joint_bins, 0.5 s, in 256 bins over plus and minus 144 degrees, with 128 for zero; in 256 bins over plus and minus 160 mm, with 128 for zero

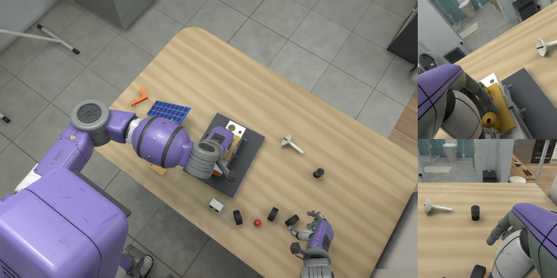R joints 89 83 -84 111 54 -28 77, 509 -320 86, 17 48 -86, 94 -34 0, 38, tips 15 11 125, 15 83 126, 6 43 74, -10 40 66. L joints 104 19 -86 99 41 -91 89, 547 -11 118, 0 0 -100, -99 -17 0, 19, tips 13 -28 124, 25 -62 126, 6 -62 125, -10 -41 57. Torso joints 430. Base. Camera 271 -150 1058, 28 19 -94, 58 -82 0

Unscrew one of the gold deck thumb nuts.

128 128 128 128 128 128 128 101 128 128 128 128 128 128 128 128 128 128 128 128 131 138 126 125 152 160 72 98 129 135 128 128 121 128 128 121 128 128 129 133 129 128 128 128
